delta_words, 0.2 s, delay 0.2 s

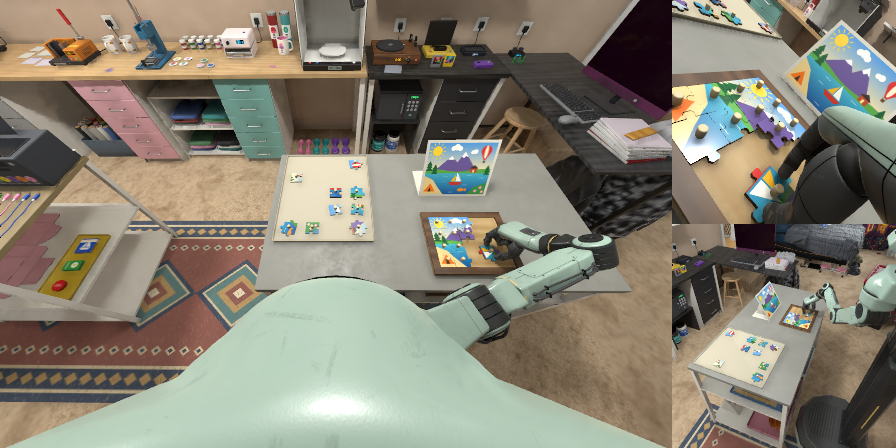R 541 714 351, -2 100 5, -34 -5 94, 18, tips 19 29 148, 20 80 151, 8 52 89, -14 48 80. Base. Head 0 57. Camera 754, -1 84 54, 100 1 0

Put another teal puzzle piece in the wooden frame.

R up 9 close 3t500503500i500499500m500500500r500501499 B500500500
